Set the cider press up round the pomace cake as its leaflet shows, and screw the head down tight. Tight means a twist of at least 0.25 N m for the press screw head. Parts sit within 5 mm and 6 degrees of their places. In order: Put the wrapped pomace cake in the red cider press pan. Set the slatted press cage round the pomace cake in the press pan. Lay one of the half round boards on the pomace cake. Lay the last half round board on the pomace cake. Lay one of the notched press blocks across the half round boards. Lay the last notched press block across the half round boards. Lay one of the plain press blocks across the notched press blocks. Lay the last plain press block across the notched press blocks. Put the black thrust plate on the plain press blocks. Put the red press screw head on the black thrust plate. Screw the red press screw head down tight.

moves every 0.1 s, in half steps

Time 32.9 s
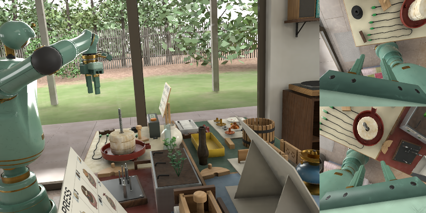C513 R423549558500600500569500428046e406510490 L400550655500600500472500404046e350503708

B502562469
B502562469
B502563469
B502562469
B502562470
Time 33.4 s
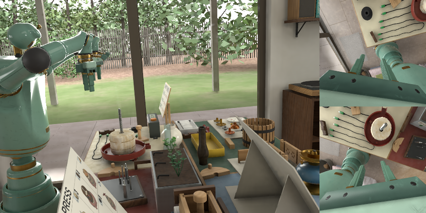C513 R413549581500600500559500419046e388510513 L402550680500600500460500408046e358503736

B502561470
B502559471
B502556472
B502554473
B501552474
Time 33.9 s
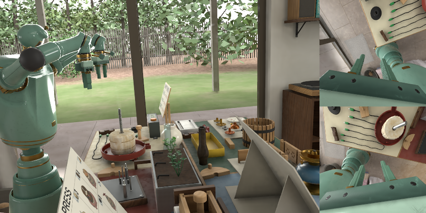C513 R406550601500600500550500413046e374510537 L407550701500600500450500413046e369503761

B501550475
B501546478
B501542480
B501538481
B501534483
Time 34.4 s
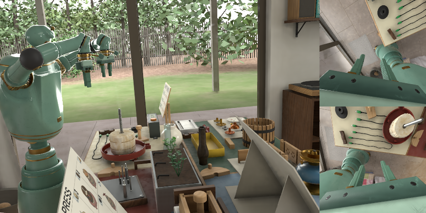C513 R403549616500600500543500410046e365510556 L412550716500600500443500418046e379503780

B501530485
B501526487
B500521490
B500516492
B500512494
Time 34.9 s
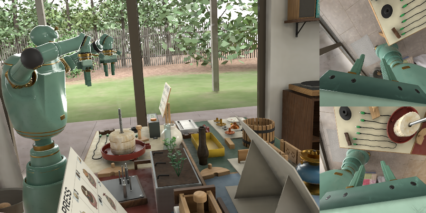C513 R401549624500600500539500408046e361510566 L414550723500600500440500420046e386503790

B500507497
B500503498
B500504495
B500509489
B500514482
